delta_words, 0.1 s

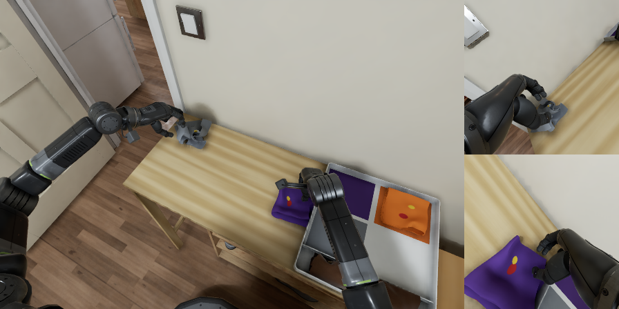R 195 751 384, -1 100 -3, 16 3 99, 34, tips 15 22 124, 24 71 125, 7 71 125, -10 40 66, -21 39 60. L -219 621 559, 31 94 16, -71 34 -62, 33, tips 15 -23 124, 24 -71 125, 6 -71 125, -10 -40 66, -21 -39 59. Base. Camera 1613, -4 81 58, 100 5 0

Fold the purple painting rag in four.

R down 4 tipaway 0 close 1t500500500i500500500m500500500r500500499l500500500 L close 1t500500500r500500500l501500500 B500500500
